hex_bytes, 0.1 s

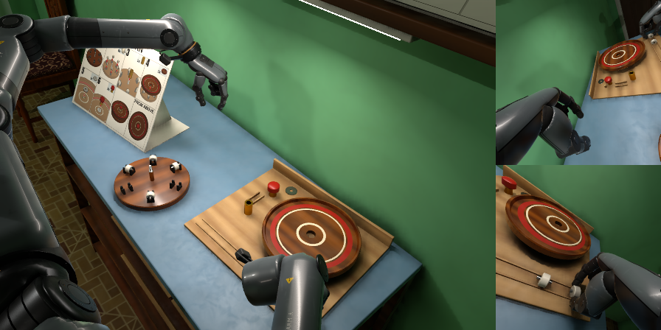R 137 748 422, 0 100 0, 87 0 49, 6, tips 15 30 123, 25 61 125, 6 44 70, -13 40 62. L -77 584 948, 0 100 0, -99 0 14, 20, tips 17 -21 123, 26 -72 125, 6 -44 75, -13 -40 66. Base. Camera 776, 3 65 76, 100 -4 0

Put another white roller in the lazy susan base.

8068017898008007F2FFF8117F98068008008008008017EF8008007EF800800800800800800C90800800800800800800800800800800800800800800800
